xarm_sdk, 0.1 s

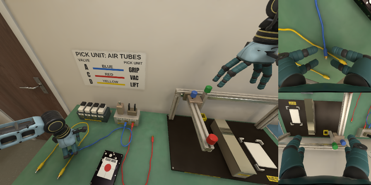R 492 -314 409, 0 0 -100, 0 100 0, 112, tips 19 -66 131, 19 66 131, -19 66 131, -19 -66 131. L 362 358 53, 2 -3 -100, -88 -47 0, 28, tips 19 22 109, 19 -22 109, -19 -22 109, -19 22 109. Base. Camera 138 9 620, 78 7 -63, 9 -100 0
right.set_servo_cartesian([492.1, -314.3, 408.6, -180.0, -0.1, -180.0])
right.set_gripper_position(850)
right.move_thumb(18.6, -65.9, 131.1)
right.move_index(18.6, 65.7, 131.2)
right.move_middle(-18.6, 65.7, 131.2)
right.move_ring(-18.6, -65.7, 131.2)
left.set_servo_cartesian([361.8, 357.7, 53.5, -179.7, -1.9, -62.0])
left.set_gripper_position(211)
left.move_thumb(18.6, 22.0, 109.0)
left.move_index(18.6, -21.9, 109.3)
left.move_middle(-18.6, -22.4, 109.5)
left.move_ring(-18.6, 22.0, 109.0)
base.move(0.0, 0.0, 0.0)

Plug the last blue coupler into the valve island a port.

right.set_servo_cartesian([493.1, -314.7, 408.0, -180.0, -0.1, -180.0])
right.move_thumb(18.6, -65.8, 131.2)
left.set_servo_cartesian([357.4, 363.0, 47.1, -180.1, -1.3, -59.8])
left.move_thumb(18.5, 22.7, 109.3)
left.move_index(18.6, -21.7, 109.2)
left.move_middle(-18.6, -22.3, 109.6)
left.move_ring(-18.6, 22.7, 109.4)
base.move(-0.1, 0.0, 0.0)
